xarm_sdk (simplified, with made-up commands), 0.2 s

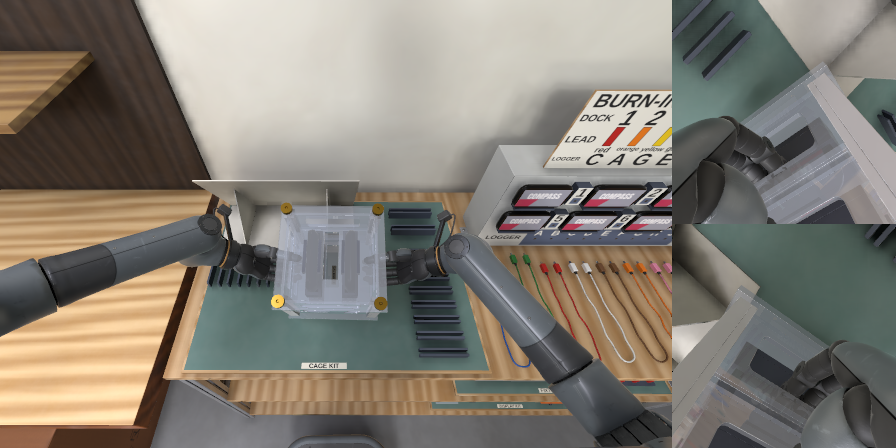R 507 -83 195, 6 100 0, 18 -1 -98, 25, tips 12 28 122, 26 71 124, 6 68 124, -15 76 121. L 516 87 193, -5 -100 1, -18 2 98, 24, tips 13 -30 121, 26 -72 124, 6 -69 124, -15 -79 121. Base. Head -1 52. Camera 131 -1 815, 62 -1 -79, -1 -100 0
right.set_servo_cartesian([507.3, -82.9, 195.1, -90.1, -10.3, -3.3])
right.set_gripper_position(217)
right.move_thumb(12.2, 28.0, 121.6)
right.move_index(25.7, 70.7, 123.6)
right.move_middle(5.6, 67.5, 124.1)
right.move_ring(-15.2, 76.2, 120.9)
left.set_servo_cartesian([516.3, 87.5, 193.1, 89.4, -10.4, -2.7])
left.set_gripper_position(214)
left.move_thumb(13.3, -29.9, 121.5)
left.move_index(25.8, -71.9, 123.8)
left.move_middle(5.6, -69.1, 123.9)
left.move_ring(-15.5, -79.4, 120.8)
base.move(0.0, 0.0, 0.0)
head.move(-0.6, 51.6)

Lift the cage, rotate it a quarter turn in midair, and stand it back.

right.set_servo_cartesian([508.3, -87.9, 190.2, -90.4, -2.0, -2.5])
right.set_gripper_position(89)
right.move_thumb(20.2, 56.6, 111.0)
right.move_index(23.6, 50.7, 118.6)
right.move_middle(5.6, 57.2, 120.9)
right.move_ring(-15.1, 70.4, 119.9)
left.set_servo_cartesian([515.7, 91.5, 190.3, 89.6, -1.6, -1.9])
left.set_gripper_position(81)
left.move_thumb(19.6, -56.1, 111.3)
left.move_index(24.6, -50.1, 118.5)
left.move_middle(5.6, -59.3, 120.9)
left.move_ring(-15.5, -74.2, 120.5)
